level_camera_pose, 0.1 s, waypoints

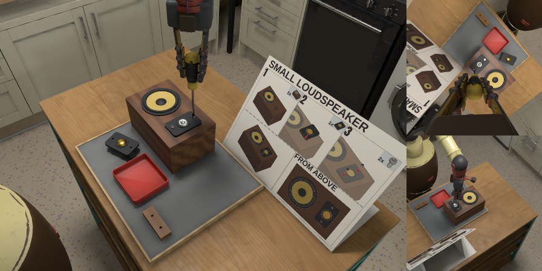R -27 505 672, 0 100 0, -99 0 12, 30. Camera 803, 0 74 67, 100 0 0
R493626418500600500401500512030

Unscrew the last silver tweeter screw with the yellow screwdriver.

R494627418500600500406500465021
